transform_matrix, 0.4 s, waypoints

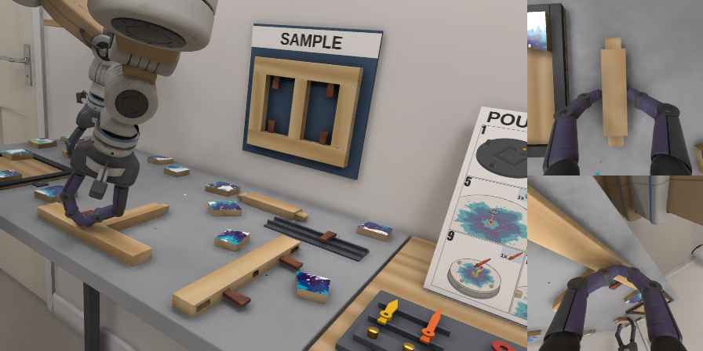R 322 21 851, -15 40 -90, -89 34 30, 0, tips 0 -1 143, 0 8 146. L 414 462 838, -15 38 -91, 93 36 0, 34, tips 0 25 146, 0 -26 146. Base. Camera 187 -614 1125, 57 77 -28, 82 -57 10
right matrix: -0.432 -0.888 -0.154 0.322 -0.849 0.343 0.402 0.021 -0.304 0.305 -0.903 0.851; gripper: 0.000; thumb: 0.000 -0.001 0.143; index: 0.000 0.008 0.146
left matrix: -0.325 0.935 -0.146 0.414 0.853 0.356 0.382 0.462 0.409 0.000 -0.913 0.838; gripper: 0.034; thumb: 0.000 0.025 0.146; index: 0.000 -0.026 0.146
base: 0.000 0.000 0.000

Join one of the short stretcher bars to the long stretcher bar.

right matrix: -0.432 -0.889 -0.153 0.320 -0.851 0.346 0.395 0.020 -0.298 0.301 -0.906 0.841; thumb: 0.000 0.023 0.126; index: 0.000 -0.035 0.114
left matrix: -0.325 0.934 -0.146 0.414 0.853 0.356 0.382 0.462 0.409 -0.001 -0.913 0.838; gripper: 0.015; thumb: 0.000 -0.005 0.132; index: 0.000 0.014 0.126
